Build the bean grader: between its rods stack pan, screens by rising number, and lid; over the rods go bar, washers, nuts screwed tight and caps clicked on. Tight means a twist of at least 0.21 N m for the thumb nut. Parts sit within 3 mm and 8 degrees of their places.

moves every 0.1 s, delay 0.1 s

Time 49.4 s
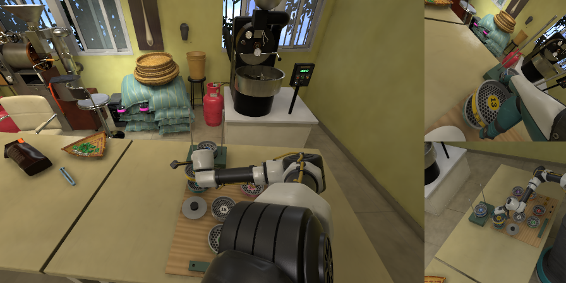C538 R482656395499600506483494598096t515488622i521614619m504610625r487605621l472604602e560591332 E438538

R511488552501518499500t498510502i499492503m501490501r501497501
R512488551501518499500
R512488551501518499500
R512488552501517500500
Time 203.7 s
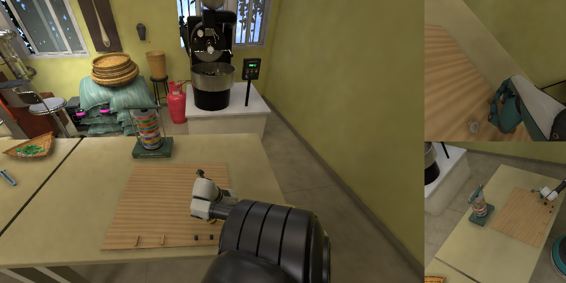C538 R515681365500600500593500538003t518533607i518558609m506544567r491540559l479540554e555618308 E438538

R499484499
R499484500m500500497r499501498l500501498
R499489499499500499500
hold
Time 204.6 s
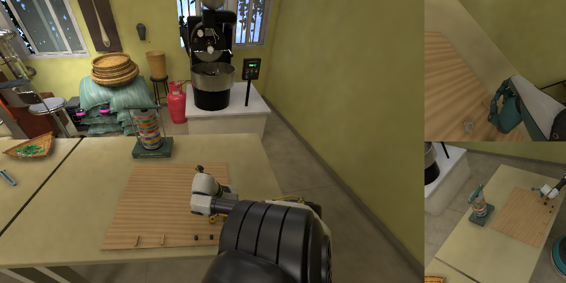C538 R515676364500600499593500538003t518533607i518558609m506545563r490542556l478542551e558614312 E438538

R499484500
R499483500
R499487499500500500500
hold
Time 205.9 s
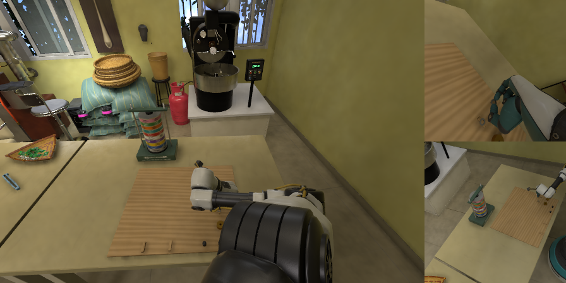C538 R514669365500600499593500538003t518533607i518558609m506545563r490542556l478542551e561608317 E438538

B545496501
B543497500
R501498498 B538497500
B529497500
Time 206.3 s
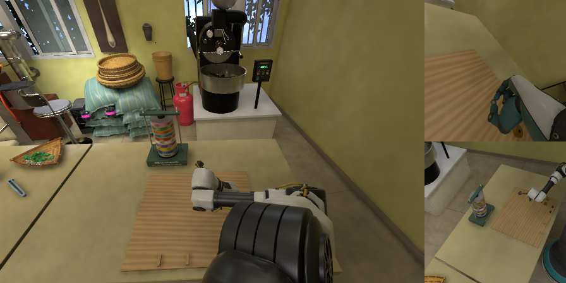C539 R515670364500600499593500538003t518533607i518558609m506545563r490542556l478542551e564607316 E438538

B521498500
B511499500
hold
hold
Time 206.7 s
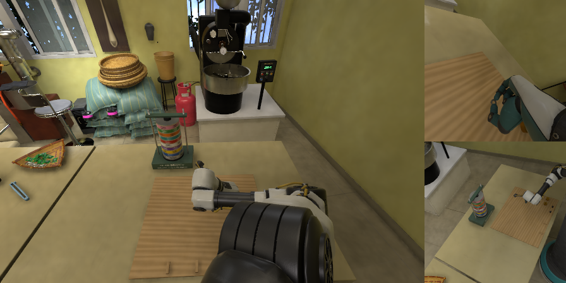C539 R516670364500600499593500538003t518533607i518558609m506545563r490542556l478542551e563606317 E438538

hold
hold
hold
R493493507500497499500
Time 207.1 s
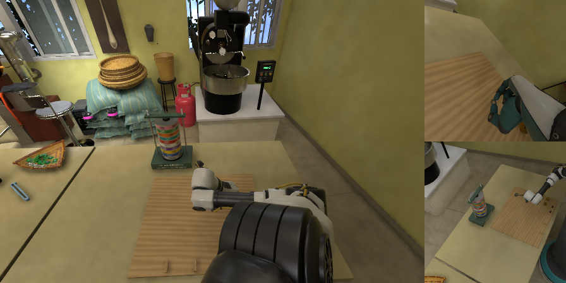C538 R514669365500600500593500538003t518533607i518558609m506545563r490542556l478542551e561607318 E438538

R490485514500494499500
R484475523501490499500
R479469530501488498500
R476465535501486498500
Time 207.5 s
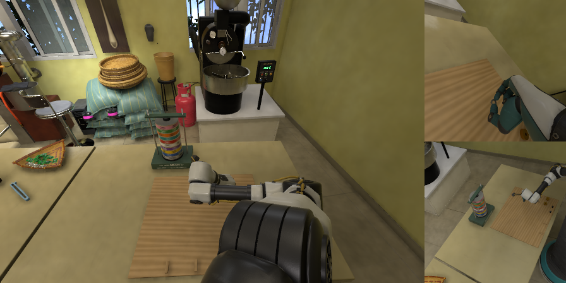C538 R510663371501600500588499547003t518533607i518558609m506545563r490542556l478542551e559604322 E438538

R474464537502485498500
R474462538502484498500
R475463536502485498500
R475462537502484498500
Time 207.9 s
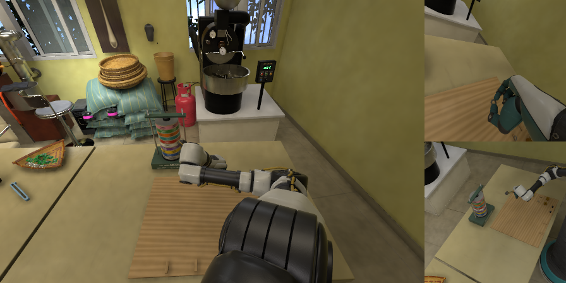C538 R501649386504600502577496564003t518533607i518558609m506545563r490542556l478542551e552603328 E438538

R475463536502484498500
R475463536503485499500
R475463536503485499500
R475463536503484499500
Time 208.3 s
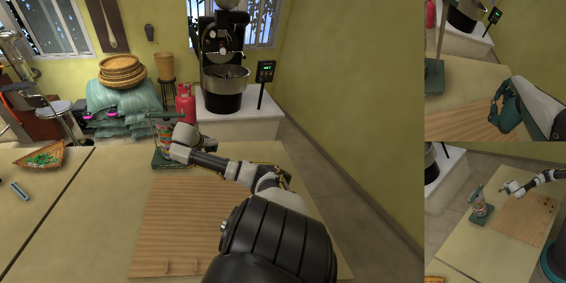C538 R493636399506600505564493577003t518533607i518558609m506545563r490542556l478542551e541604333 E438538

R476461535503484498500
R477460533504484498500
R477458533504483499500
R479457531505483499500
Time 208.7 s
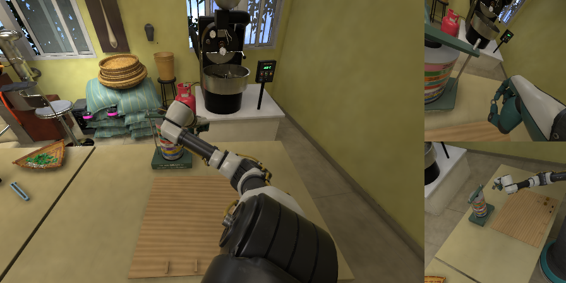C538 R482619416506599510542488590003t518533607i518558609m506545563r490542556l478542551e528603337 E438538

R480455531505483499500
R480455530506482499500
R479456530506482499500
R478460529508482499500
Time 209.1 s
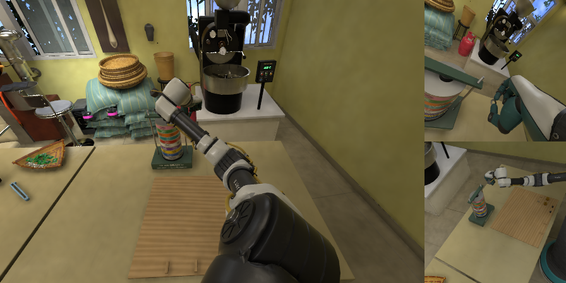C539 R474602429505598517519482596003t518533607i518558609m506545563r490542556l478542551e516598342 E438538

R476467529509483500500
R478482524510486500500
R482497518509490500500
R489510510506494501500
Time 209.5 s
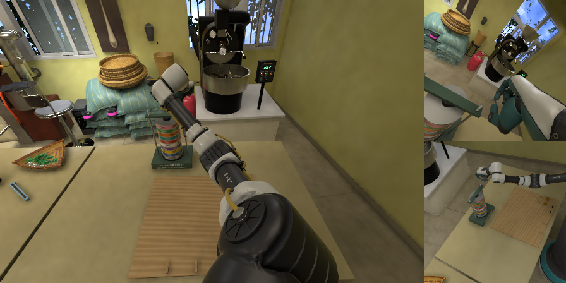C539 R466591440501596528499472596003t518533607i518558609m506545563r490542556l478542551e505592344 E438538

R495515503503498501500t499505498i501493496
R499511499
hold
hold
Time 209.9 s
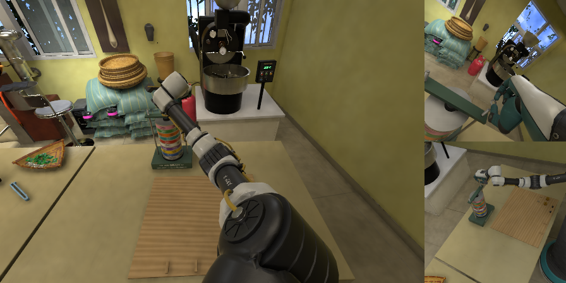C539 R463596443500595532496468595003t517533607i518557609m506545563r490542556l478542551e505594343 E438538

R500498498
hold
R502501498
R503505498
R504508498501500501500
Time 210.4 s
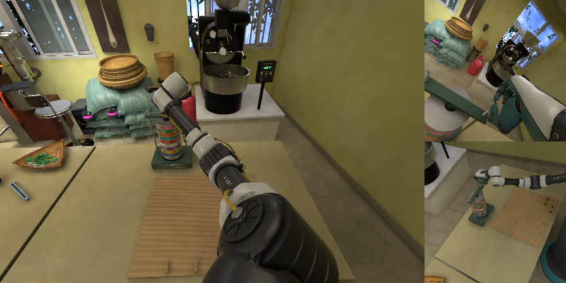C539 R463597443499595532496468595003t517533607i518557609m506545563r490542556l478542551e505594343 E438538

R504508498
R503507498
R502505498
R501503498
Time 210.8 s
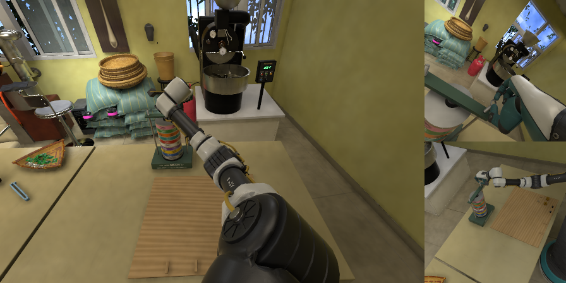C539 R464601443499594533496467594003t517533607i518557608m506545563r490542556l478542551e509596342 E438538

R500501498
hold
hold
hold
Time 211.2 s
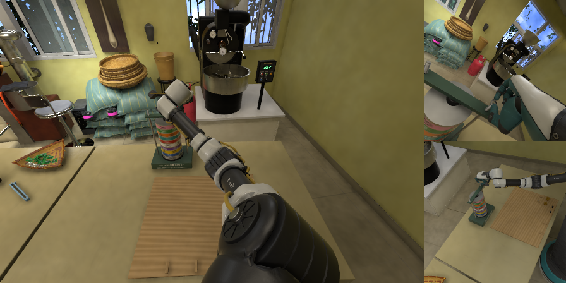C539 R465602443499594533496467594003t517533607i518557608m506545563r490542556l478542551e509597342 E438538

hold
hold
R501497498
R501497497
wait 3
R502497498
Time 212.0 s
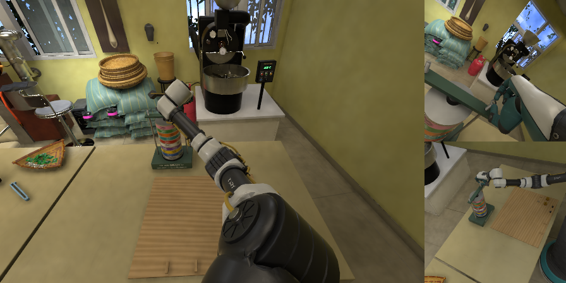C539 R465602442499594533496467594003t517533607i518557608m506545563r490542556l478542551e509597342 E438538

hold
R502497498
hold
hold
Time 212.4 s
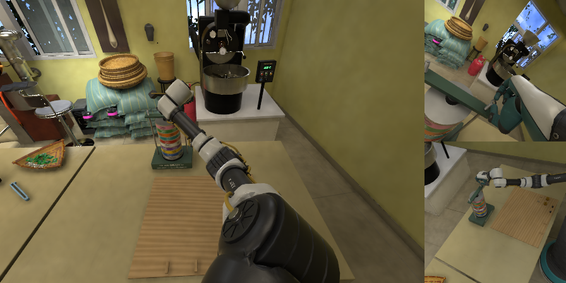C539 R465602442499594533496467594003t517533607i518557608m506545563r490542556l478542551e510596342 E438538

hold
R500499498
R500500498t501506497
R500501498
R501501499
R500501499
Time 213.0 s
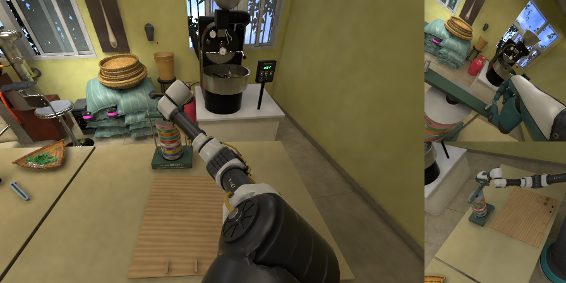C539 R465602442499594533496467594003t517533607i518557608m506545563r490542556l478542551e510597342 E438538

R500500500
hold
R501499500
R501498500497500499500
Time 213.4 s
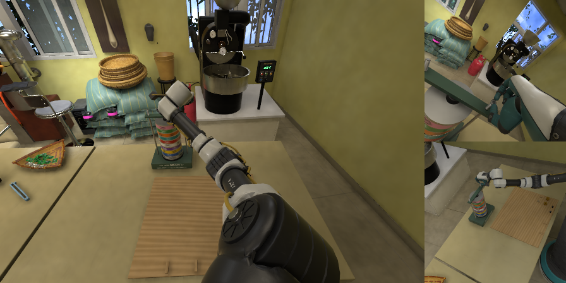C538 R465603443499594533496467594003t518533607i518557608m506545563r490542556l478542551e510597342 E438538

R501498500494500499500
R501498501488500499500
R501499501483500500500
R500499500481500499500
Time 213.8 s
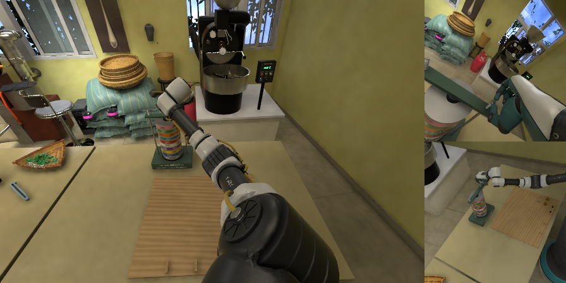C538 R465604443500597524496476597003t518532608i518557608m506545563r490542556l478542551e506594344 E438538

R500500499481500499500
R500499498488500499500
R500498497495500500500
Rt500507496i501495498
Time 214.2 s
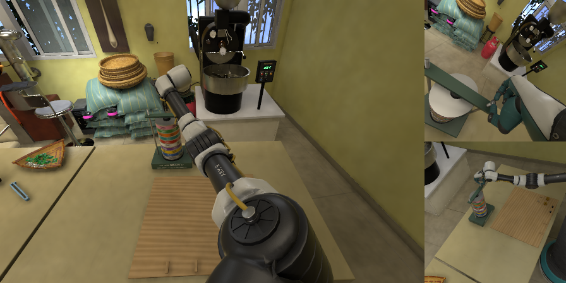C539 R466604443500600502496498600004t518532608i518557608m506545563r490542556l478542551e495582346 E438538

hold
R501497498
hold
hold
